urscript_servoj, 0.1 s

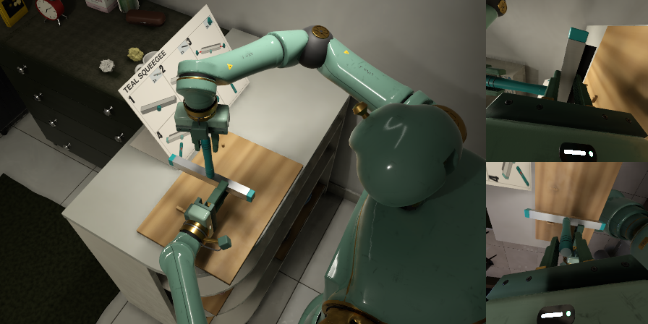R joints 110 18 -86 83 -122 122 91, 518 -62 281, 0 1 -100, -92 -39 0, 30. L joints 43 25 -51 90 140 -52 20, 473 -46 144, 1 -100 0, 0 0 -100, 25. Torso joints 297. Base. Camera 131 428 1090, 29 -49 -82, -88 -48 -2
servoj([1.9245, 0.3148, -1.4948, 1.4406, -2.1339, 2.1353, 1.5803]) # right
rq_move(184) # right
servoj([0.7516, 0.4393, -0.8957, 1.5754, 2.4432, -0.9074, 0.3557]) # left
rq_move(197) # left
set_torso([0.297])
set_base([0.000, 0.000, 0.0000])

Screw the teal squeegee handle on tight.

servoj([1.9612, 0.3219, -1.5481, 1.4434, -2.0554, 2.0717, 1.1103]) # right
servoj([0.7503, 0.4386, -0.8939, 1.5756, 2.4441, -0.9083, 0.3523]) # left
rq_move(255) # left
